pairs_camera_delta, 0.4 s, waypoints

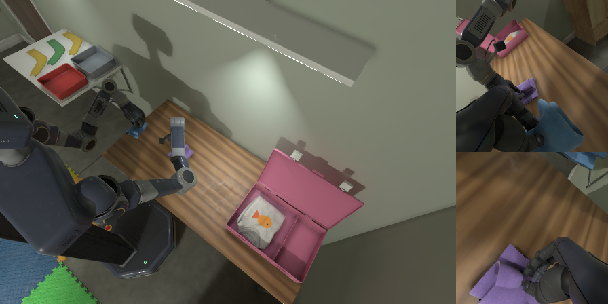R -284 -22 1278, 25 68 69, -73 -34 60, 3, tips 13 36 125, 21 55 125, 4 54 125, -12 48 122, -27 50 109. L -485 -138 1194, -6 49 87, -81 -54 25, 9, tips 14 -27 125, 17 -50 125, 3 -51 127, -12 -48 122, -28 -49 109. Base. Camera 1161, 6 -49 -87

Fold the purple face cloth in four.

R: position x=-2 y=+1 z=+3 rotation rx=-1.1 ry=+1.4 rz=-0.7 grip=-3 thumb thumb_x=+2 thumb_y=+15 thumb_z=-5 index index_x=-1 index_y=-7 index_z=-2 middle middle_x=+0 middle_y=-5 middle_z=-2 ring ring_x=+0 ring_y=+0 ring_z=+0 little little_x=+0 little_y=+0 little_z=+0 | L: position x=+0 y=+0 z=+0 grip=-9 thumb thumb_x=+3 thumb_y=-28 thumb_z=-9 index index_x=+3 index_y=+14 index_z=-6 middle middle_x=+2 middle_y=+10 middle_z=-5 ring ring_x=+0 ring_y=+1 ring_z=+0 little little_x=+0 little_y=-1 little_z=+0 | base forward=+0 left=+0 turn_left=+0.0
